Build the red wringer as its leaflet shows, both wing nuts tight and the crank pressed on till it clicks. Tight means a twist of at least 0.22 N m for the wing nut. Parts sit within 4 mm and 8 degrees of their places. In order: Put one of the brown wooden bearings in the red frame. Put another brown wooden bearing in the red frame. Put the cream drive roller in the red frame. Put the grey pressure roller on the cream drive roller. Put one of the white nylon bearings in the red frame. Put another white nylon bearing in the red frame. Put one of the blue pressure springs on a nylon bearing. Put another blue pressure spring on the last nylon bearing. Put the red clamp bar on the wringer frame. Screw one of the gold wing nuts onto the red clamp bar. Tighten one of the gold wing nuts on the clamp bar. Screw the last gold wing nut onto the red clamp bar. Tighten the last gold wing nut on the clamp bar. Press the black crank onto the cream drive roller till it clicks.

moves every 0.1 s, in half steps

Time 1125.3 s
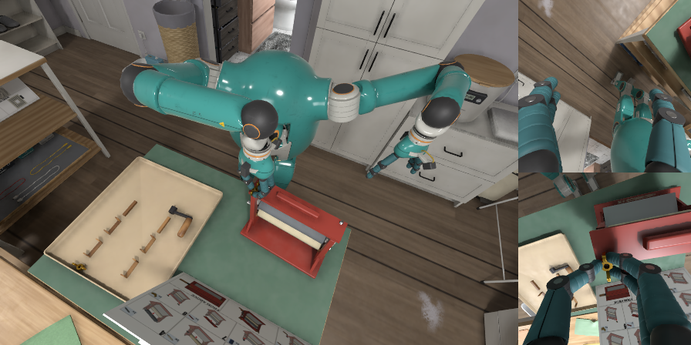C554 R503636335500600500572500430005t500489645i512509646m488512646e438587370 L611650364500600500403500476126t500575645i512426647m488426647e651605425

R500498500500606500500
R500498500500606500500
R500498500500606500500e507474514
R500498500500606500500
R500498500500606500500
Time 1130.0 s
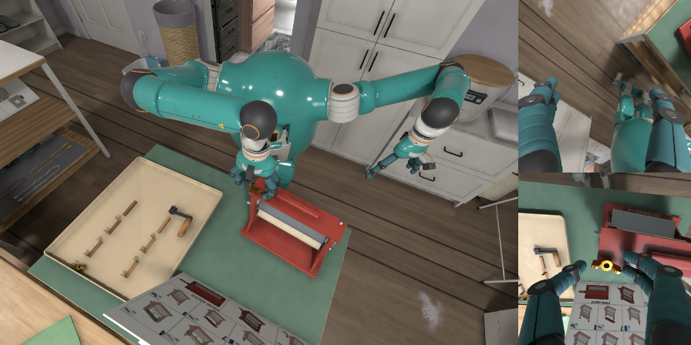C554 R503636335500600500598500479052t500465646i512534647m488534647e437590369 L611650364500600500403500476126t500575645i512426647m488426647e651605425

R501502498502396501500
R501500498500394500500
R499500497500394500500e501520491
R499500497500402500500
R501500498500440500500
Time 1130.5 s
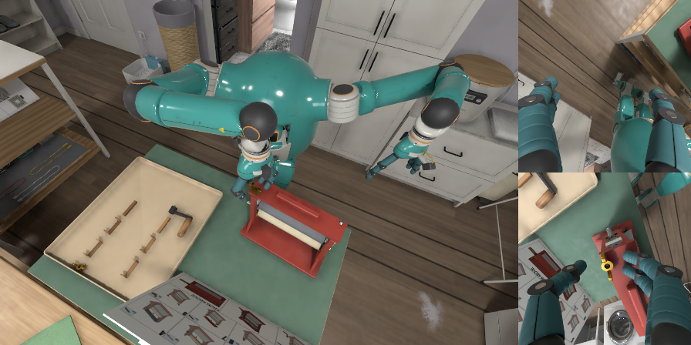C554 R503636334500600501572500570052t500465646i512534647m488534647e438595366 L611650364500600500403500476126t500575645i512426647m488426647e651606425

R502500501500478500500
R502500501
hold
Rt500504500i500496500m500495500
Rt500505500i500495500
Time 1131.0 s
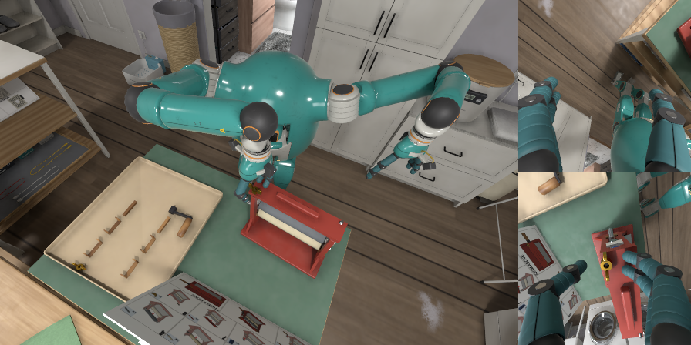C554 R503636335500600501565500576048t500467646i512532647m488532647e438596366 L611650364500600500403500476126t500575645i512426647m488426647e651606425

Rt500505500i500495500m500495500
Rt500505500i500495500m500494500
Rt500505500i500495500m500494500
Rt500505500i500495500m500494500
Rt500505500i500495500m500494500
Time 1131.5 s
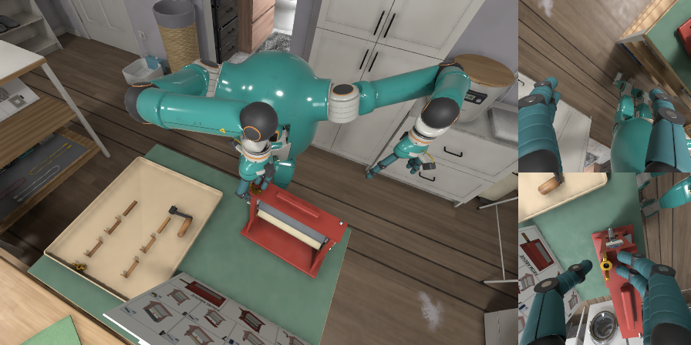C554 R504636335500600501565500576033t500474646i512525647m488523647e438596366 L611650364500600500403500476126t500575645i512426647m488426647e651606425

Rt500505500i500495500m500494500
Rt500505500i500495500m500494500
Rt500505500i500495500m500494500
Rt500505500i500495500m500494500
Rt500505500i500495500m500494500
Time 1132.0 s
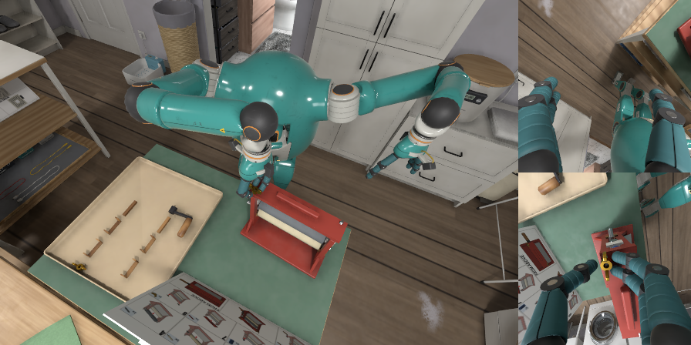C554 R504636335500600501565500576017t500482646i512518647m488515647e438596366 L611650364500600500403500476126t500575645i512426647m488426647e651606425

Rt500505500i500495500m500494500
Rt500505500i500495500m500494500
Rt500505500i500495500m500499499
Rt500501500i500495500
Ri500495500
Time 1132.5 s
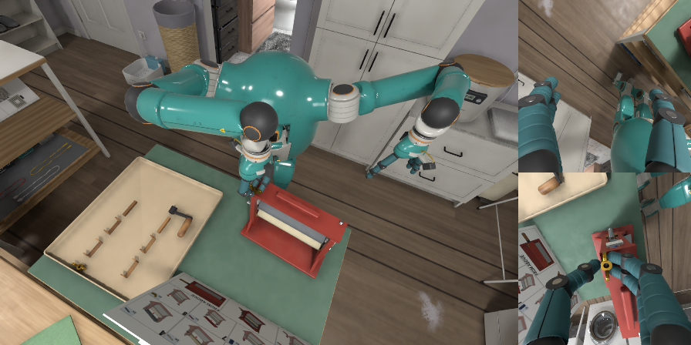C554 R504636335500600501565500576010t500486646i512512647m488513647e438596366 L611650364500600500403500476126t500575645i512426647m488426647e651606425

Rt500506498i500497499m500494498
Rt500515494i500491496m500487496
Rt500518491i500488494m500485494
Rt500517492
Rm500485494
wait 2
R500500500500544500500
R499500502499590502500e496480509
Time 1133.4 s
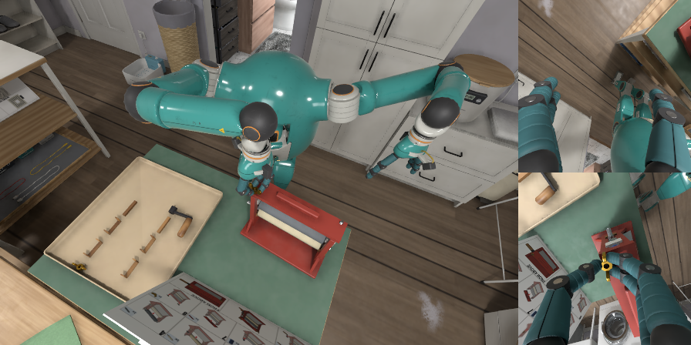C554 R503636335500600501580500560005t500488645i512510646m488512647e438595366 L611650364500600500403500476126t500575645i512426647m488426647e651606425

R499498502499606502500t500517492i500489495m500484493
R499498502500606500500m500484494e499476512
R499500502500606500500i500490496
R499498502500606500500i500489495m500483493
R499498502500606500500t500519490i500487494m500481492e501474513
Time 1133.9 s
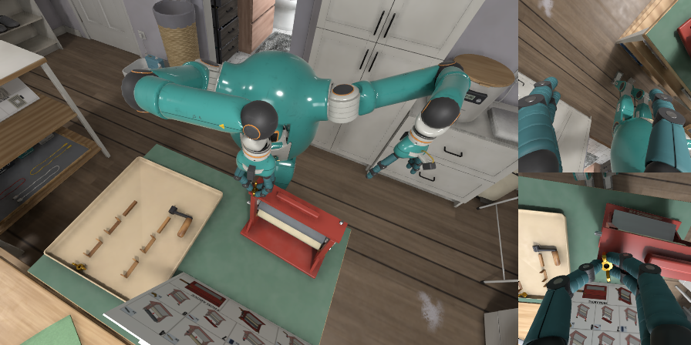C554 R503636335500600500593500464005t500488645i512510646m488512647e438590369 L611650364500600500403500476126t500575645i512426647m488426647e651606425

R501500503500606500500t500521489i500485493m500479491
R502500501500606500500t500522488m500479490
R500498500500606500500i500485493e507476512
R500498500500606500500
R502498501500608500500
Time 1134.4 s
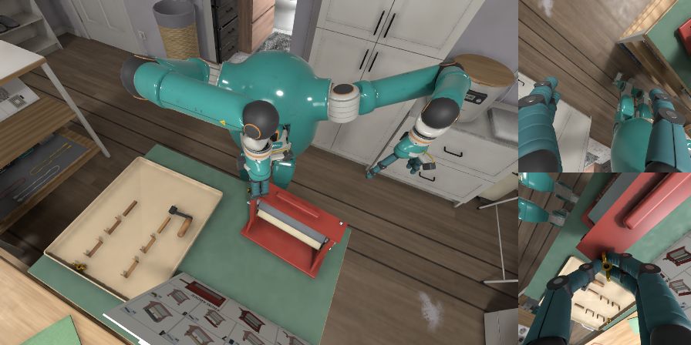C554 R504636335500600500520500402005t500489645i512509646m488512647e439583372 L611650364500600500403500476126t500575645i512426647m488426647e651605425

R502498501500606500500e509472516
R502498501500604500500
R502498501500606500500
R500498500500600500500e513476513
R499498502500562500500
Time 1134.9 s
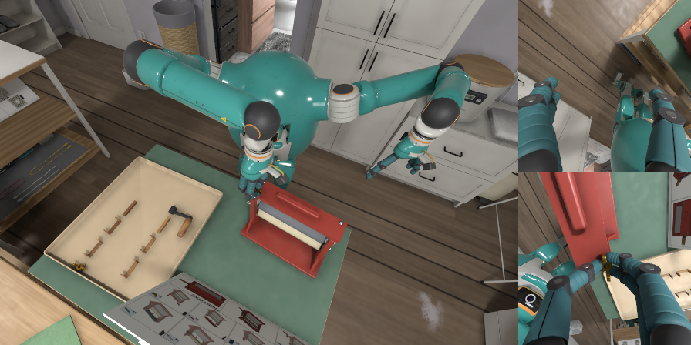C554 R504636335500600500433500426005t500489645i512509646m488512647e442577376 L611650364500600500403500476126t500575645i512426647m488426647e651605425

R499498502500522500500
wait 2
Rt500517492i500489495m500484493
Rt500506498i500496499m500494498
Rt500499500i500501500m500501500
Rt500498500i500502500m500502500
Rt500497500i500503500m500503500
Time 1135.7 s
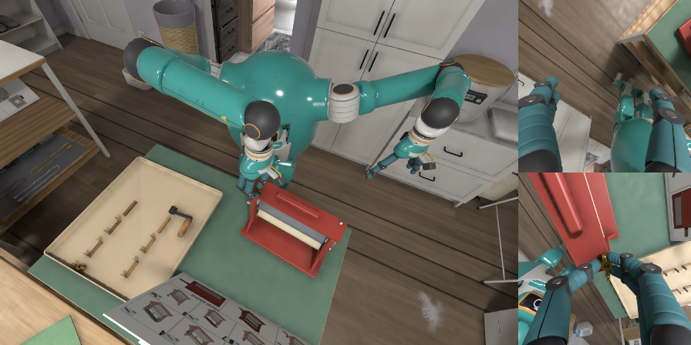C554 R504636335500600500429500429009t500486646i512511646m488514647e442576376 L611650364500600500403500476126t500575645i512426647m488426647e651605425

Rt500497500i500504500m500504500
Rt500488499i500514499m500512499
Rt500481499i500524499m500518499
Rt500483500i500520500m500516500
Ri500511501m500510500
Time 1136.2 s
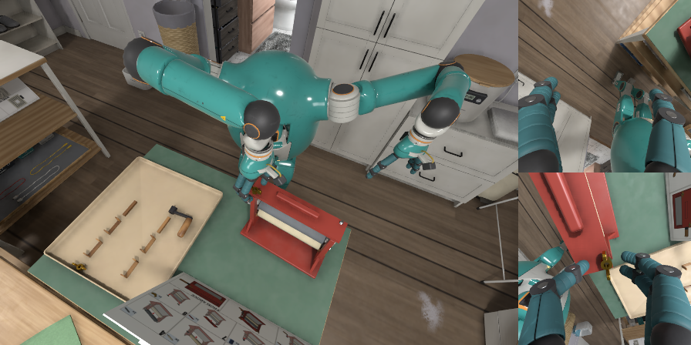C554 R504636335500600500430500429048t500467645i512533646m488531647e442576376 L611650364500600500403500476126t500575645i512426647m488426647e651605425

hold
hold
hold
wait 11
R499500502500456500500
R499500502500410500500
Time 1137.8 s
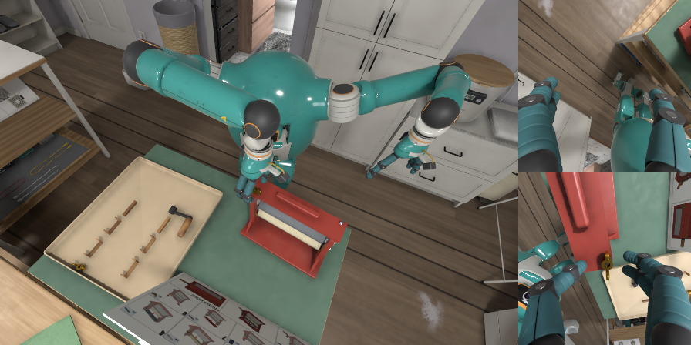C554 R504636335500600500448500415052t500465646i512534647m488534647e441577376 L611650364500600500403500476126t500575645i512426647m488426647e651605425

R497502501500394500500e489522488
R496502499500394500500
R497500501500396500500
R497500501500394500500e492524487
R498500499500394500500
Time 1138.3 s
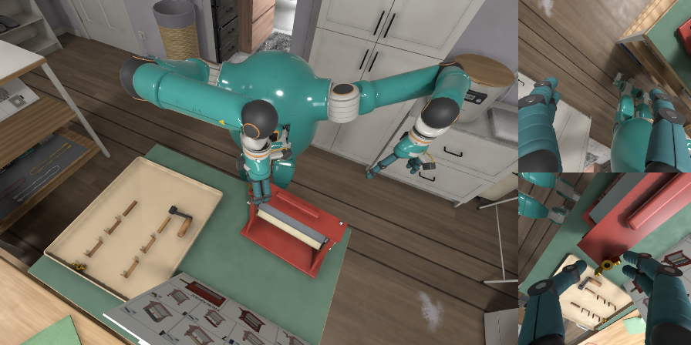C554 R503636335500600500544500410052t500465646i512534647m488534647e438584372 L611650364500600500403500476126t500575645i512426647m488426647e651605425

R498500499500396500500e495520489
R498500496502394501500
R499500497500394500500
R499502497500396500500e499520490
R499500497500396500500
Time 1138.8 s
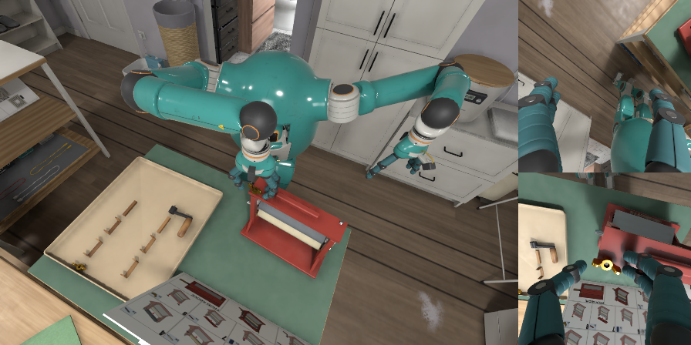C554 R503636335500600500599500488052t500465646i512534647m488534647e437590369 L611650364500600500403500476126t500575645i512426647m488426647e651605425

R501500498500394500500
R501498498500394500500e501516491
R501500498500394500500
R501500498500402500500
R501506498502438501500
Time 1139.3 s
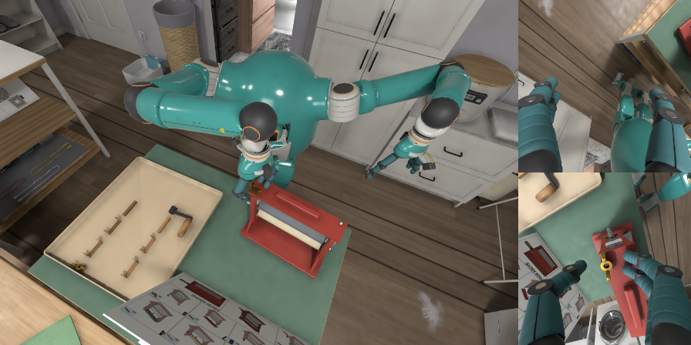C554 R503636335500600501568500573052t500465646i512534647m488534647e438596366 L611650364500600500403500476126t500575645i512426647m488426647e651605425

hold
R500498500
hold
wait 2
Rt500505500i500495500m500495500
hold
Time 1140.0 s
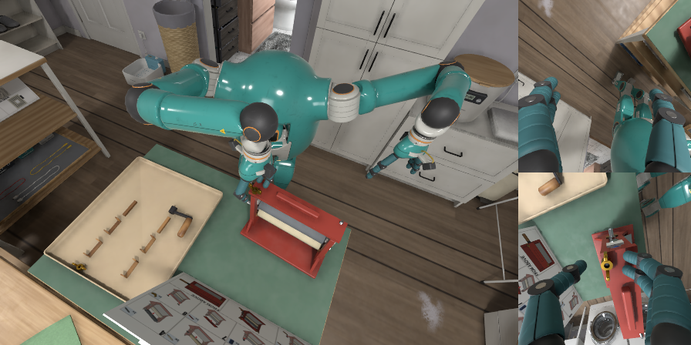C554 R503636334500600501565500576050t500466646i512534647m488533647e438596366 L611650364500600500403500476126t500575645i512426647m488426647e651605425

Rt500505500i500495500m500495500
Rt500505500i500494500m500494500
Rt500505500i500494500m500494500
Rt500505500i500494500m500494500
Rt500505500i500494500m500494500
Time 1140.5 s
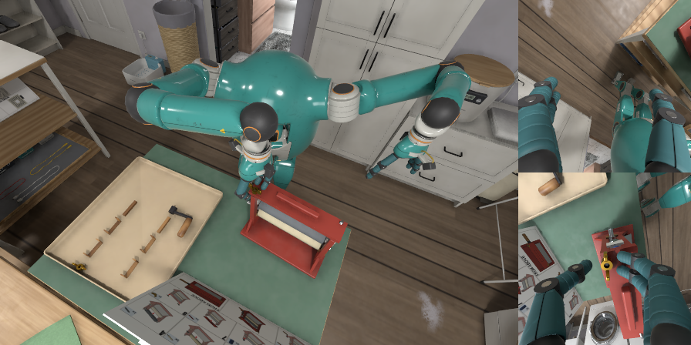C554 R503636334500600501565500576033t500474646i512525647m488524647e438596366 L611650364500600500403500476126t500575645i512426647m488426647e651605425

Rt500505500i500494500m500494500
Rt500505500i500494500m500494500
Rt500505500i500494500m500494500
Rt500505500i500494500m500494500
Rt500505500i500494500m500494500
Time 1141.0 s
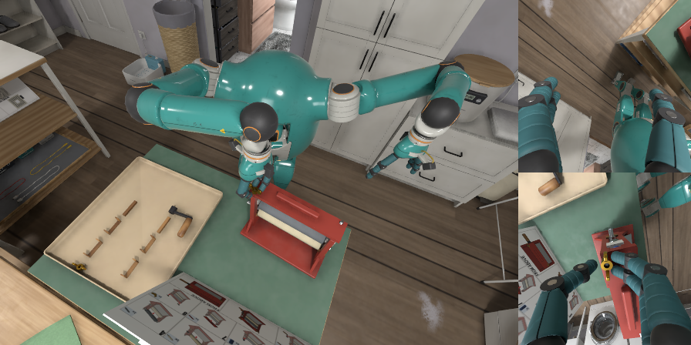C554 R503636334500600501565500576017t500482646i512516647m488516647e438596366 L611650364500600500403500476126t500575645i512426647m488426647e651605425

Rt500505500i500494500m500494500
Rt500505500i500494500m500499500
Rt500505500i500497499
Rt500501500m500497499
Rt500509496i500492496m500489496
Rt500517491i500485493m500483493
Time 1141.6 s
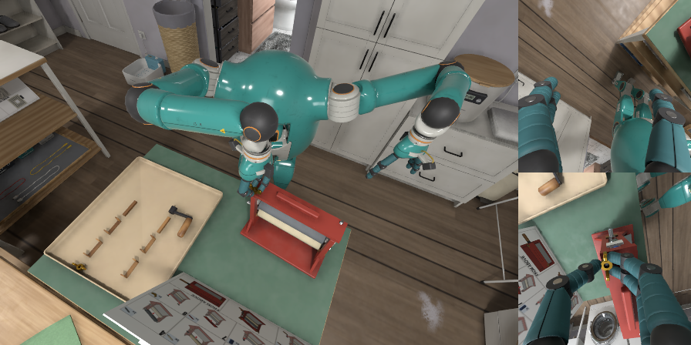C554 R503636335500600501565500576007t500488645i512511646m488512647e438596366 L611650364500600500403500476126t500575645i512426647m488426647e651605425

Rt500522487i500481491m500479490
R500500500t500521488i500482492m500480491
hold
hold
R500498500500544500500e498484506
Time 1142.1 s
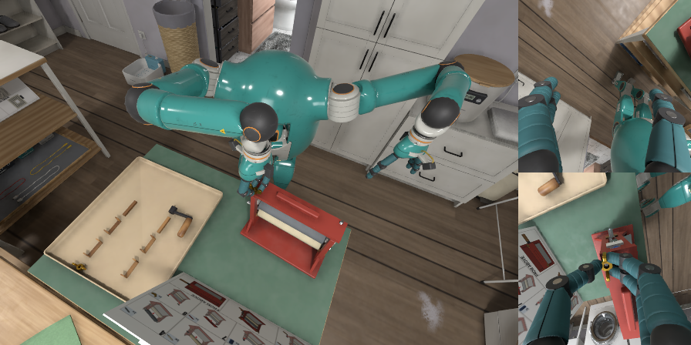C554 R503636335500600501569499573005t500489645i512509646m488512647e438596366 L611650364500600500403500476126t500575645i512426647m488426647e651605425

R499498502499588502500
R499498502499604502500
R499500502498606499500e498478511
R499500502498606499500i500485493
R499498502500606500500
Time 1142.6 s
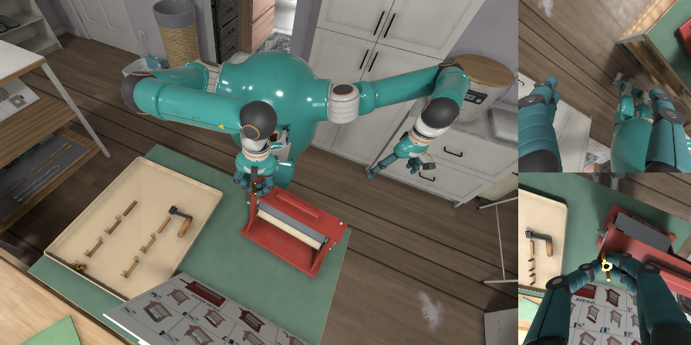C554 R503636335500600500599500484005t500489644i512509646m488512647e437591368 L611650364500600500403500476126t500575645i512426647m488426647e651606425

R499498502502606501500e504474512
R499500502500606500500
R499498502499606502500
R499498502500606500500
R500500500500606500500e505474513
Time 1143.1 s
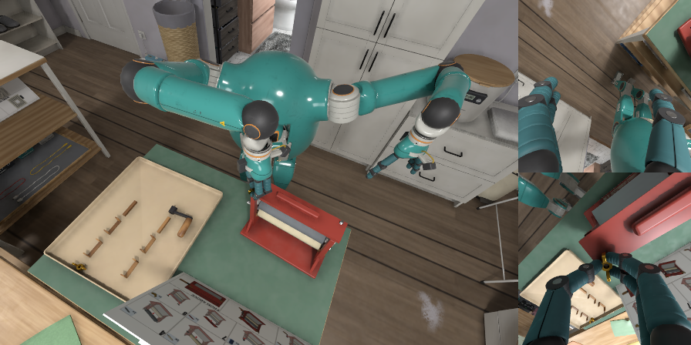C554 R504636335500600500540500408005t500489644i512509646m488512647e438585371 L611650364500600500403500476126t500575645i512426647m488426647e651606425

R500498500500606500500
R500498500502608501500
R500498500502606501500e510476514
R500498500500606500500
R500498500500598500500e512474515
